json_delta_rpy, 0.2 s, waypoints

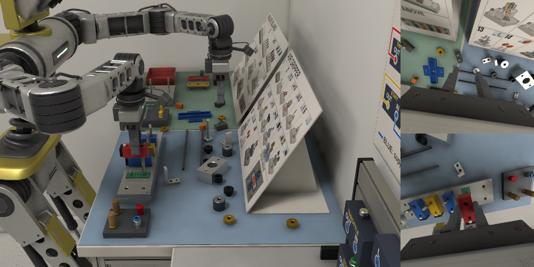R 323 -145 112, 0 0 -100, 6 -100 0, 27. L 518 148 127, 0 0 -100, 6 -100 0, 39. Base. Camera 583 -1149 676, -9 88 -46, 100 8 -3

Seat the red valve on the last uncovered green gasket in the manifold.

{"right": {"position": {"x": 0.0, "y": 0.0, "z": -9.0}, "grip": 0.13}, "left": {"rotation": {"roll": 0.1, "pitch": 0.0, "yaw": 0.1}}, "base": {"forward": 0.2, "left": 0.0, "turn_left": 0.0}}
